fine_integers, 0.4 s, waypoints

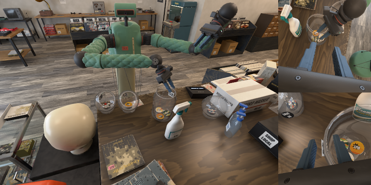R 927 107 211, 51 42 -75, 59 -81 -4, 34. L 894 247 471, 9 -66 -75, -100 -8 -5, 34. Camera 1498 -296 717, -74 23 -63, 29 96 1
92653,10663,21093,-25933,-8260,-9500,3444,89368,24681,47060,18782,-17677,7688,3374

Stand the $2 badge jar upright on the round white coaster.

90666,9070,24048,-25940,-8266,-9500,3444,89392,24667,47063,18794,-17694,7685,3374
